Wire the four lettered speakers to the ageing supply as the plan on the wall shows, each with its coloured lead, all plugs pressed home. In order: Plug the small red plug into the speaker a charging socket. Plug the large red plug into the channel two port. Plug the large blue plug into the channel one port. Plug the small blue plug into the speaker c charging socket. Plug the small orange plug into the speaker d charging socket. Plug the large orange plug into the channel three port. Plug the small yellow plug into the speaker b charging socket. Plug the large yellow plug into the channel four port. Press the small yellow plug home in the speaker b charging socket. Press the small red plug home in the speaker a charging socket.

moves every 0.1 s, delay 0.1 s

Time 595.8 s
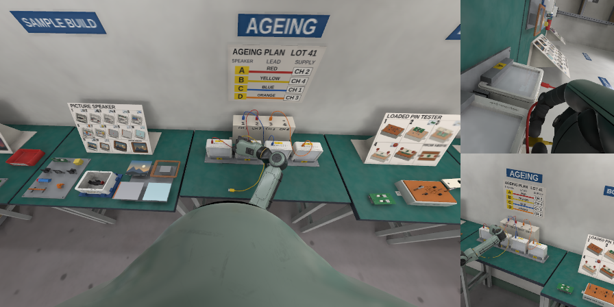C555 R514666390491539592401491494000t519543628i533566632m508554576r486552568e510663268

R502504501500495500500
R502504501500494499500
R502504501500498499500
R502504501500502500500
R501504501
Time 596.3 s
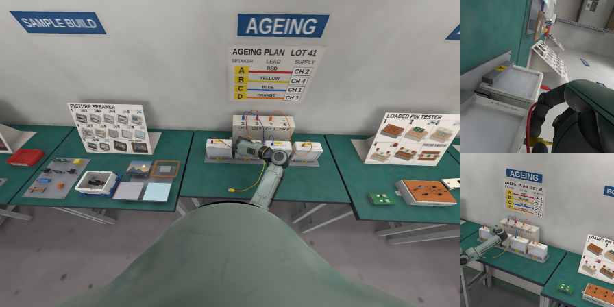C555 R514666390486539591401491488000t518544628i533566632m508554576r486552568e511662271

hold
hold
R501504501500502500500t505511495i494488493
R501503501500503500500t505509496i494489494
R500502502500504500500
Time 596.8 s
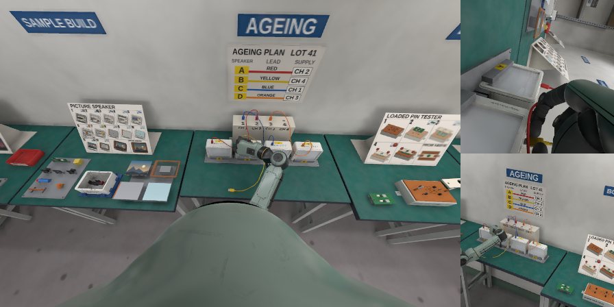C555 R515666390489539592401491491000t518544628i531566632m508554576r486552568e510662270

R500500502500505500500t505508497i501489494
R500499500500504500500t504507497i501490494
R501499500500503500500
R501500501t503506497i502492496
Rt502505498i501493497m500500501
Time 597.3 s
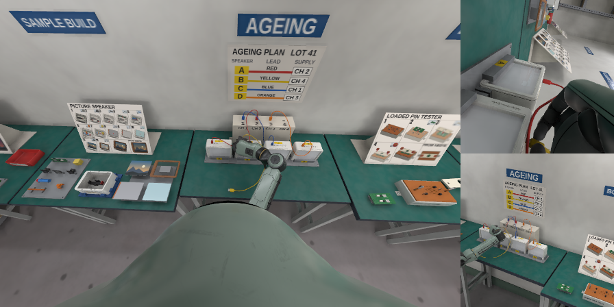C555 R515666390495539592400491498000t520541630i524567632m508554576r486552568e509663267

Rm500500502r500499501
Rt502506497i501493496
Rt502506497i501494496r500499502
Rm500499501
hold
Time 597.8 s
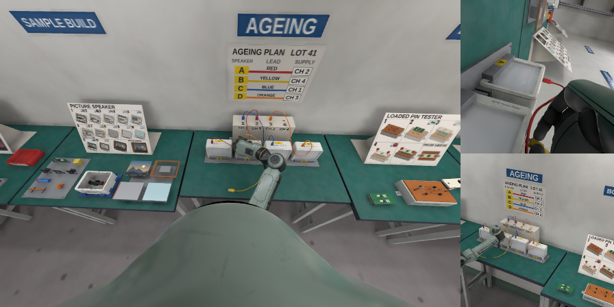C555 R515666390495539592400491499000t521541630i524566632m508554578r486551569e508663267

Ri501494497
Rm500500501r500500501
R499501500
R499501499
R499501498500499500500
R499501498500498500500t502507497i502493496m500500499r500500499
